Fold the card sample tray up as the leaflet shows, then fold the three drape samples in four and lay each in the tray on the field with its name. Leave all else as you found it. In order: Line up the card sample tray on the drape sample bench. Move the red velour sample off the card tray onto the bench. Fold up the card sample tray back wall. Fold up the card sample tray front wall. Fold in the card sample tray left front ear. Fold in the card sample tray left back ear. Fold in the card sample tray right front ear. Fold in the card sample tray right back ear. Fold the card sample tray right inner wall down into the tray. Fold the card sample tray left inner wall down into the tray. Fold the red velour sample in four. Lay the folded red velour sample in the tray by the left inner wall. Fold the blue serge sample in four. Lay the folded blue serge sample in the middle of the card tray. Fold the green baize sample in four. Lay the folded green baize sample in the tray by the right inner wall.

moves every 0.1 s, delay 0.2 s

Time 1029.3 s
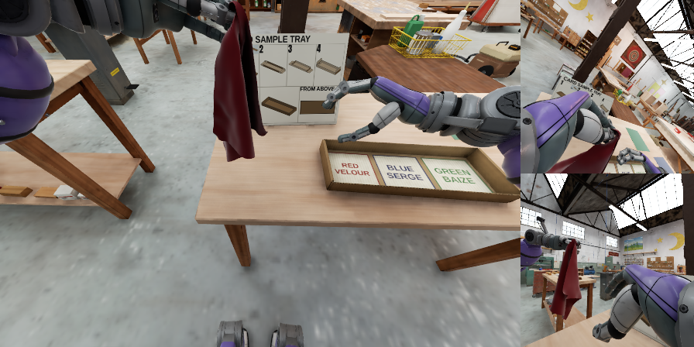C551 R540553327420560505465448578060t515509624i521584625m504585625r488585621e622544242 L491513332595531495495500400000t516455624i522447627m506457623r488453622e395547280

R496511500486507509500 L501498500
R495512500485507509500
R495513500485508509500 L501500500
R494514500485508509500 L501499500
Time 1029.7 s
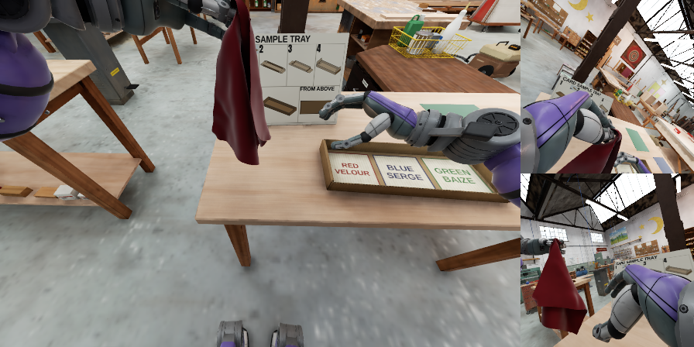C551 R538557327413550502480461590060t515509624i521584625m504585625r488585621e622543242 L492512332595531495495500400000t516455624i522447627m506457623r488453622e395546280

R494513500486507508500 L501498500
R494513500486507509500 L501498500
R495512500486507509500 L502498500
R495513499486507509500
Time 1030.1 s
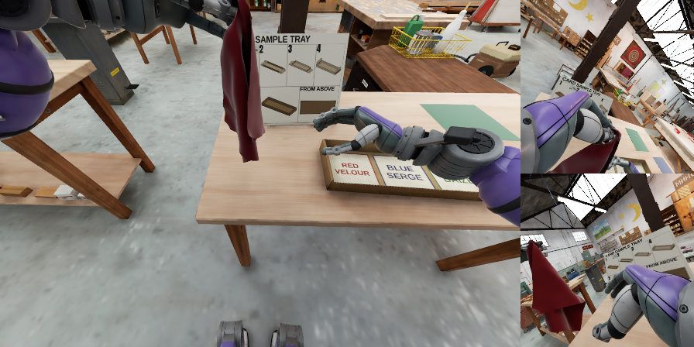C551 R536562328408538502494480598060t515509624i521584625m504585625r488585621e622544241 L492512332595531495495500400000t516455624i522447627m506457623r488453622e395546281

R495512499486506508500 L502499500
R497508499491504505500
hold
R500501500
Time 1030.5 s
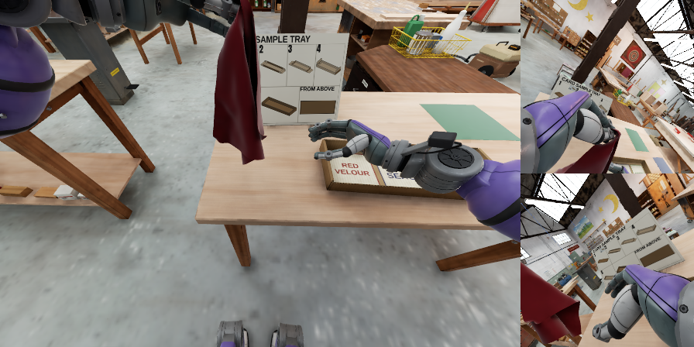C551 R534567327404528504504497600060t515509624i521584625m504585625r488585621e622544242 L493511332595531495495500400000t516455624i522447627m506457623r488453622e396546281

R500500500500500500500
hold
hold
hold
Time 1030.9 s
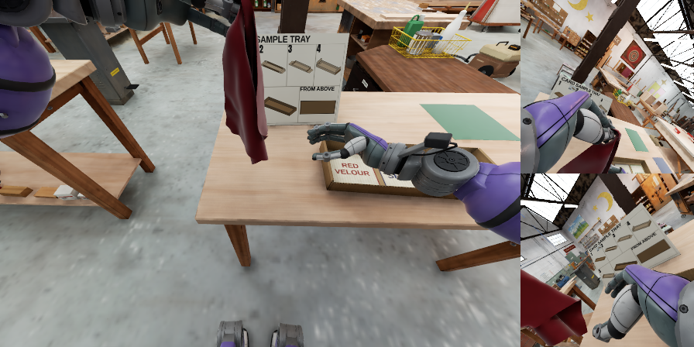C551 R533567327404526505505500600060t515509624i521584625m504585625r488585621e622543242 L493511332595531495495500400000t516455624i522447627m506457623r488453622e396546281

hold
hold
hold
hold
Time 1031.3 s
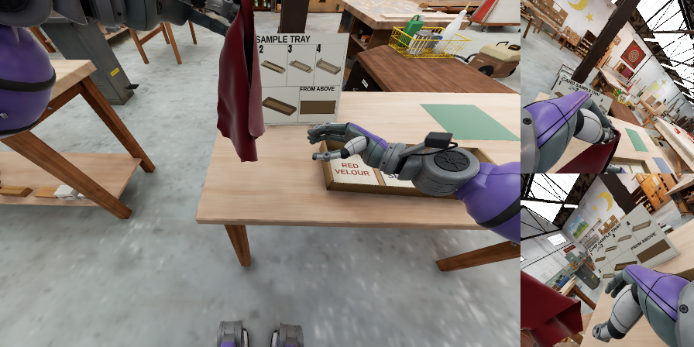C551 R533567327404526505505500600060t515509624i521584625m504585625r488585621e622543242 L493511332595531495495500400000t516455624i522447627m506457623r488453622e396546281

hold
hold
hold
hold
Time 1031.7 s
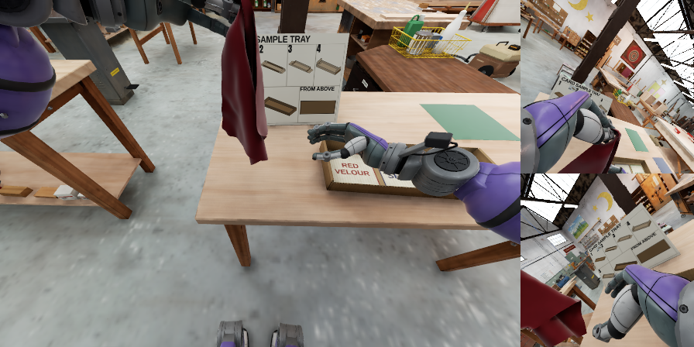C551 R533567327404526505505500600060t515509624i521584625m504585625r488585621e622543242 L493511332595531495495500400000t516455624i522447627m506457623r488453622e396546281

hold
hold
hold
hold
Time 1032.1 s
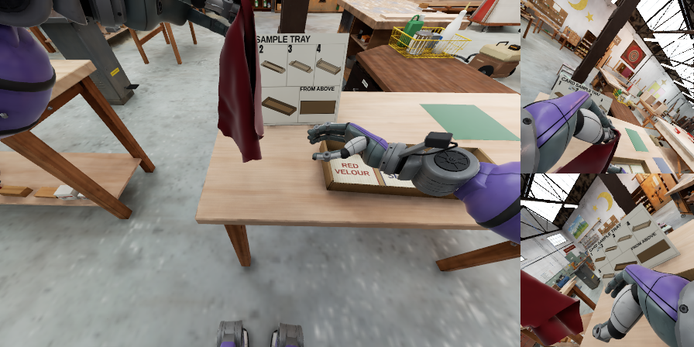C551 R533567327404526505505500600060t515509624i521584625m504585625r488585621e622543242 L493511332595531495495500400000t516455624i522447627m506457623r488453622e396546281

hold
hold
hold
hold
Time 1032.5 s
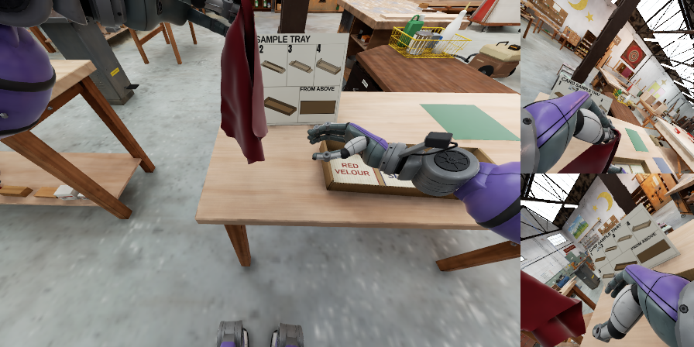C551 R533567327404526505505500600060t515509624i521584625m504585625r488585621e622543242 L493511332595531495495500400000t516455624i522447627m506457623r488453622e396546281

hold
hold
hold
hold
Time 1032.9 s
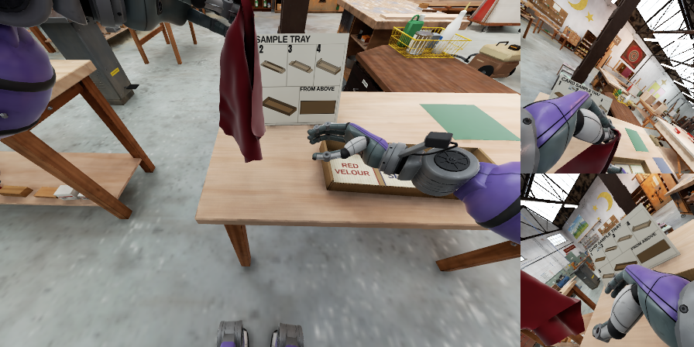C551 R533567327404526505505500600060t515509624i521584625m504585625r488585621e622543242 L493511332595531495495500400000t516455624i522447627m506457623r488453622e396546281

hold
hold
hold
hold
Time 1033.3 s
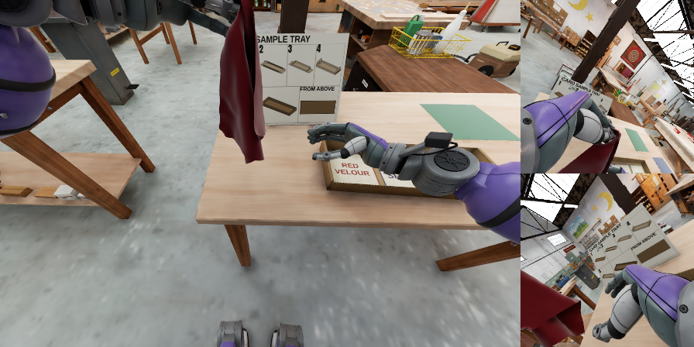C551 R533567327404526505505500600060t515509624i521584625m504585625r488585621e622543242 L493511332595531495495500400000t516455624i522447627m506457623r488453622e396546281

hold
hold
hold
hold
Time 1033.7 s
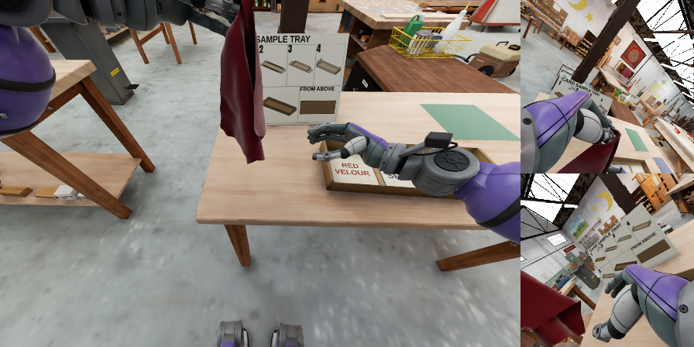C551 R533567327404526505505500600060t515509624i521584625m504585625r488585621e622543242 L493511332595531495495500400000t516455624i522447627m506457623r488453622e396546281

hold
hold
R497496500500502500500t500504500i500497500m500497500r500497500 L500499505500495500500
R495490499500505500500t500510500i500491500m500492500r500492500 L500499510500490500500
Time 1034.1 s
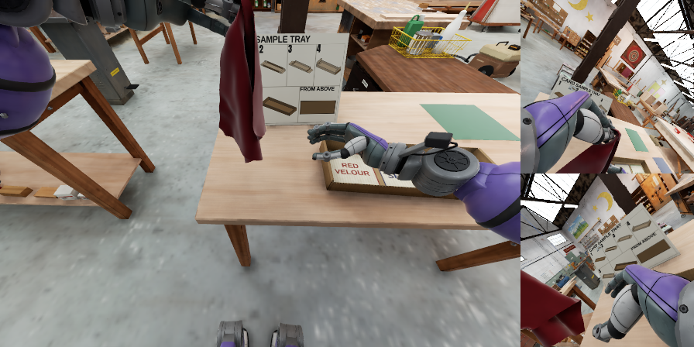C551 R533567327404526505505500600060t515509624i521584625m504585625r488585621e622543242 L493511332595531495495500400000t516455624i522447627m506457623r488453622e396546281

R493487499500506500500t500512500i500488500m500488500r500488500 L501500512500488500500
R495487498500506500500t500504500i500498500m500499500r500494500 L501500512500488500500
R496488499500506500500t500499500i500499500m500499500r500499500 L501500512500488500500
R497489500500506500500t500502500i500497500m500496500r500497500e500480505 L501500513500488500500
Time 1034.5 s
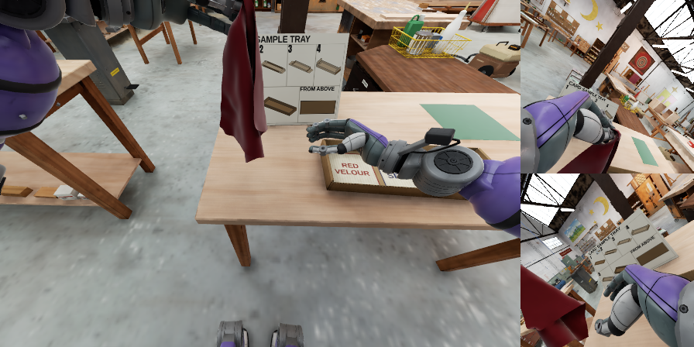C551 R531563327404526512513500599040t515520624i521575625m504576625r488574621e623535245 L493511338595531509510500401000t516455624i522447627m506458623r488453622e398545283

R496488500500506500500m500495500e499482506 L501500513500488500500
R495487499500506500500t500502500i500499500m500498500 L501499513501488500500
R494487498500506500500t501512498i500493499m500496499 L501500513500487500500
R494487499500505500500t500501500i500499500m500498500 L501499513500487500500
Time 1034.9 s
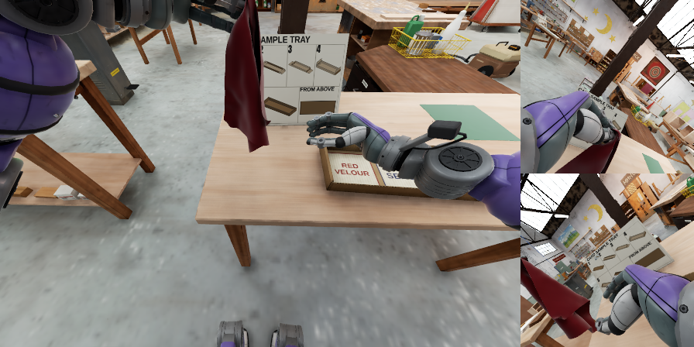C551 R530558327405526520520500598037t515521624i521572625m504573625r488572621e623529246 L493511343592531523525500403000t516455624i522447626m506458623r488453622e401545286

R493487499500505500500t500504500i500497500m500498500e498485508 L502500513500488500500
R494487499500506500500t499496501i500502500m500501500e497481509 L502501513500488500500
R496491499e497485506 L501501509500492500500e508498506
Ri500502500 Le503499503
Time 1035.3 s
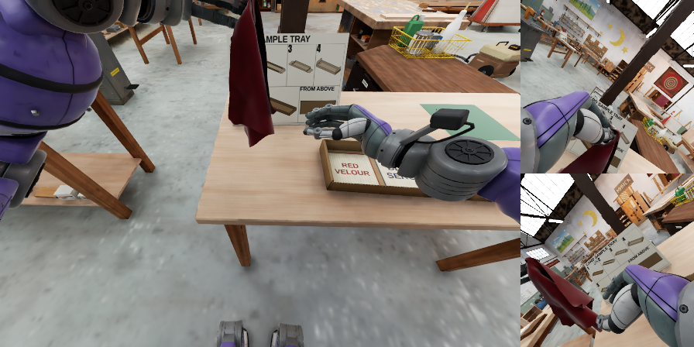C551 R527553327407526527528500596030t515525624i521569625m504571625r488571621e622524248 L494511349587531539541500409000t516455624i522447626m506458623r488453622e406545291

hold
hold
hold
hold
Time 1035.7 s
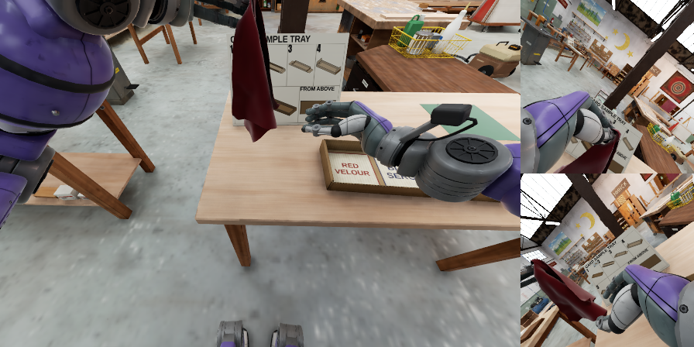C551 R527551327408526529530500595034t515523624i521571625m504572625r488571621e622520249 L494511350585531543545500411000t516455624i522447626m506458623r488453622e408545292

hold
hold
hold
hold
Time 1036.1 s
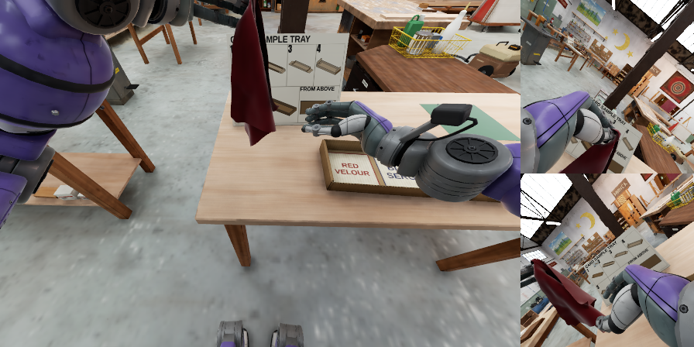C551 R527551327408526529530500595034t515523624i521571625m504572625r488571621e622520249 L494511350585531543545500411000t516455624i522447626m506458623r488453622e408545292

hold
hold
hold
hold
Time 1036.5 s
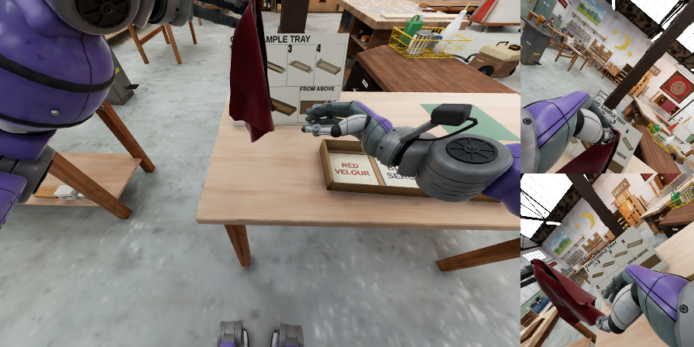C551 R527551327408526529530500595034t515523624i521571625m504572625r488571621e622520249 L494511350585531543545500411000t516455624i522447626m506458623r488453622e408545292

hold
hold
hold
hold
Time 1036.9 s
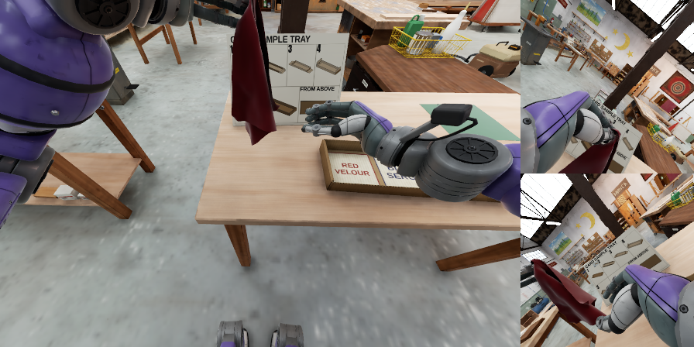C551 R527551327408526529530500595034t515523624i521571625m504572625r488571621e622520249 L494511350585531543545500411000t516455624i522447626m506458623r488453622e408545292

hold
hold
hold
hold
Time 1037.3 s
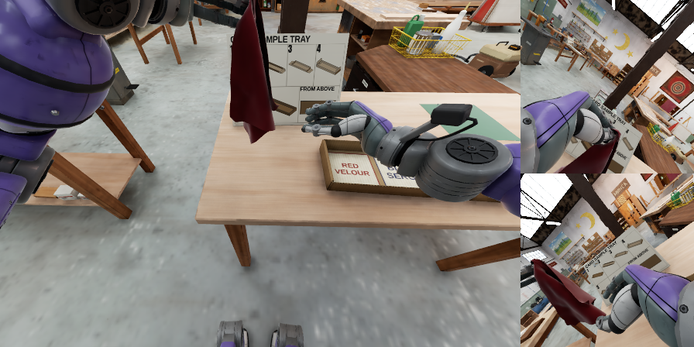C551 R527551327408526529530500595034t515523624i521571625m504572625r488571621e622520249 L494511350585531543545500411000t516455624i522447626m506458623r488453622e408545292

hold
hold
hold
hold
hold
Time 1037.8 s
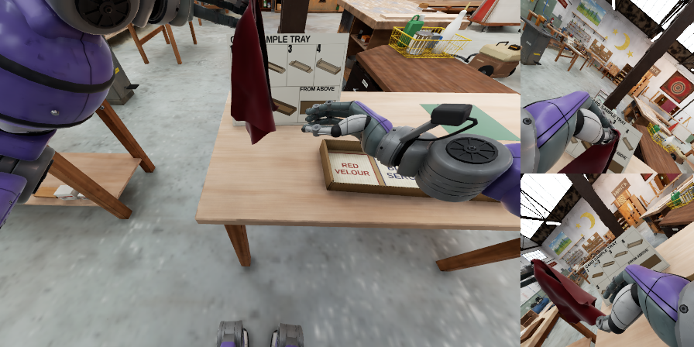C551 R527551327408526529530500595034t515523624i521571625m504572625r488571621e622520249 L494511350585531543545500411000t516455624i522447626m506458623r488453622e408545292

hold
hold
hold
hold
hold
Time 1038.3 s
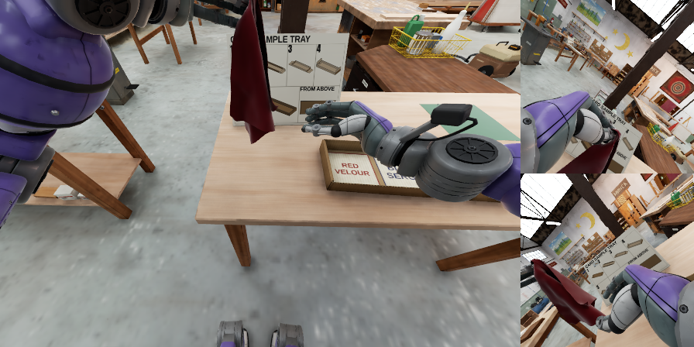C551 R527551327408526529530500595034t515523624i521571625m504572625r488571621e622520249 L494511350585531543545500411000t516455624i522447626m506458623r488453622e408545292

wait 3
R498498499
R494496498501498501500
R490493496502495503500
R486491493503492505500
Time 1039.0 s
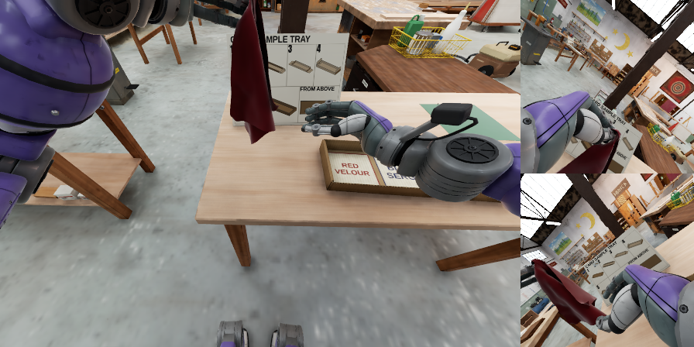C551 R526551327408525529529499596034t515523624i521571625m504572625r488571621e621520250 L494511350585531543545500411000t516455624i522447626m506458623r488453622e408545292

R483488490503490506500
R480487487503488506500
R478487484503486506500e498505506
R477489482502485505500e497507507
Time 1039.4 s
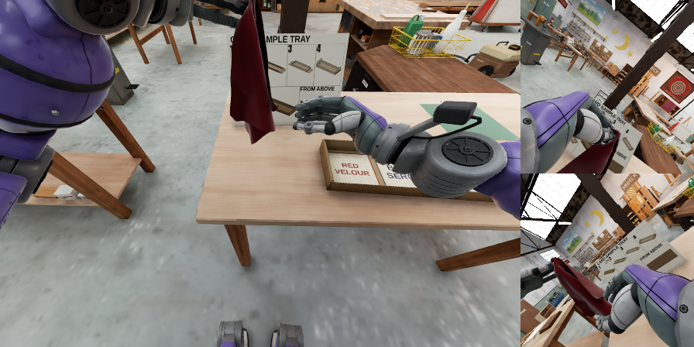C551 R520546323403518518518497598034t515523624i521571625m504572625r488571621e621522251 L494511350585531543545500411000t516455624i522447626m506458623r488453622e408545292

R478491480502484504500e498510506
R478494478501483503500e498513506
R481498478500484501500e498514505
R483501481499486498500e498515505
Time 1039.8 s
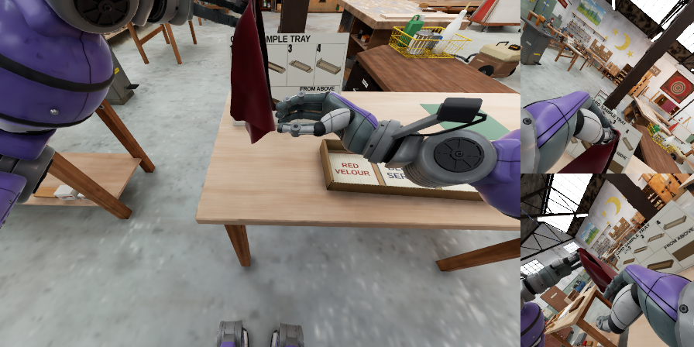C551 R509542314401511494494495600034t515523624i521571625m504572625r488571621e620526254 L494511350585531543545500411000t516455624i522447626m506458623r488453622e408544292

R486506484499488496500e497517505
R490509490499491495500e497517504
R494512496499495493500e497518503
R498512503498500492500e497518502
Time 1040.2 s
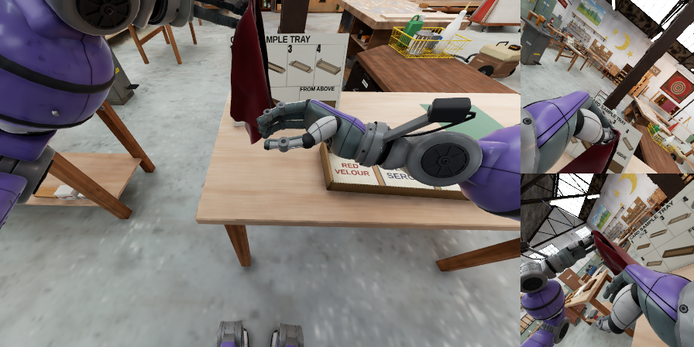C551 R503544306404516477477497597034t515523624i521571625m504572625r488571621e619533256 L494512351585531543545500411000t516455624i522447626m506458623r488453622e408545292

R502514510498505491500e498519500
R506512517499509492500e497518499
R509509522500512494500e497517498
R513507526500514496500e497517497
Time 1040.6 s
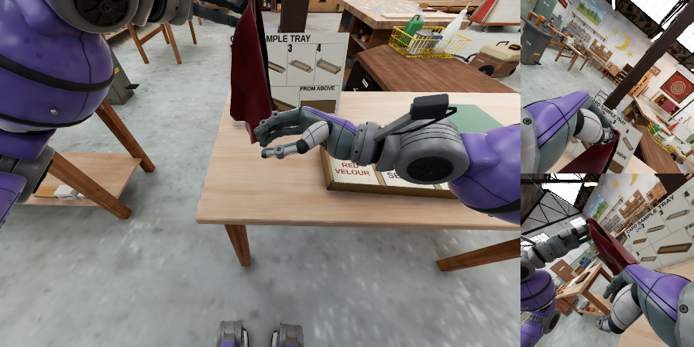C551 R504550310405526481481502598034t515523624i521571625m504572625r488571621e618540257 L494511350585531543545500411000t516455624i522447626m506458623r488453622e408544292

R516504529500516497500e498516496
R519501529500517499500e498515496
R520498528501518501500e498513495
R520497525502517502500e498512495
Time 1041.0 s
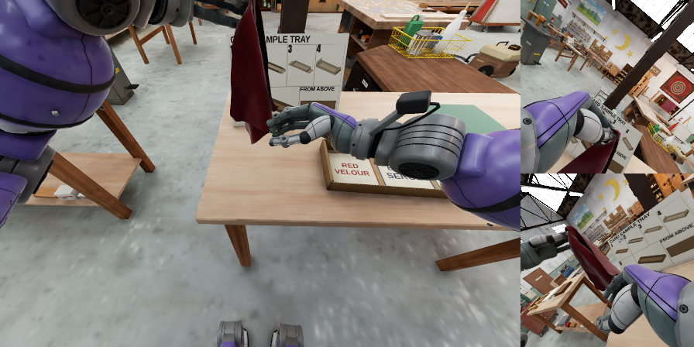C551 R510552322405530502503503600034t515523624i521571625m504572625r488571621e617546255 L494511350585531543545500411000t516455624i522447626m506458623r488453622e408545292

R519495521502515502500e499510496
R517496517501512502500
R513495513501510502500
R510496509502507501500
